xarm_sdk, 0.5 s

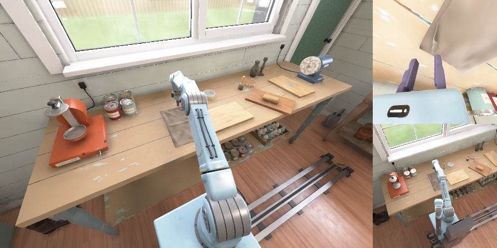R 765 -150 928, 4 -1 -100, -70 71 -3, 34. Base. Camera 14 149 1526, 64 -31 -70, -43 -90 0
arm.set_servo_cartesian([765.1, -149.7, 928.4, -178.0, 1.6, -135.5])
arm.set_gripper_position(405)
base.move(0.0, 0.0, 0.0)

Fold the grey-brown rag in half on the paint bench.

arm.set_servo_cartesian([763.6, -147.4, 961.2, -178.0, 1.5, -135.4])
base.move(0.0, -0.2, 0.0)
